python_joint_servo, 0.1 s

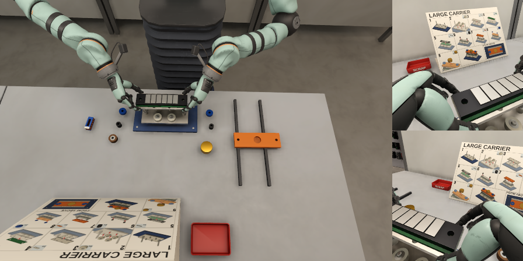R joints 31 60 -57 115 39 -36 98, 429 -133 132, 1 64 -77, 100 0 1, 35, tips 12 6 105, 12 70 105, 5 37 53. L joints 23 30 -43 111 39 -62 90, 428 17 131, 0 -64 -77, -100 0 0, 34, tips 14 -8 104, 14 -72 105, 5 -38 53. Torso joints 397. Base. Camera 814 41 792, -39 2 -92, -1 100 3
right.servo_j([0.542, 1.048, -0.998, 2.002, 0.677, -0.626, 1.713])
right.gripper.move(0.035)
right.move_thumb(0.012, 0.006, 0.105)
right.move_index(0.012, 0.070, 0.105)
right.move_middle(0.005, 0.037, 0.053)
left.servo_j([0.395, 0.518, -0.747, 1.939, 0.685, -1.083, 1.562])
left.gripper.move(0.034)
left.move_thumb(0.014, -0.008, 0.104)
left.move_index(0.014, -0.072, 0.105)
left.move_middle(0.005, -0.038, 0.053)
torso.move(0.397)
base.move(0.000, 0.000, 0.000)

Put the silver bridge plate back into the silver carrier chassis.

right.servo_j([0.539, 1.049, -0.996, 2.005, 0.675, -0.627, 1.714])
right.gripper.move(0.020)
right.move_thumb(0.014, 0.035, 0.100)
right.move_index(0.015, 0.042, 0.099)
left.servo_j([0.393, 0.522, -0.747, 1.941, 0.686, -1.080, 1.560])
left.gripper.move(0.019)
left.move_thumb(0.015, -0.036, 0.099)
left.move_index(0.016, -0.043, 0.099)
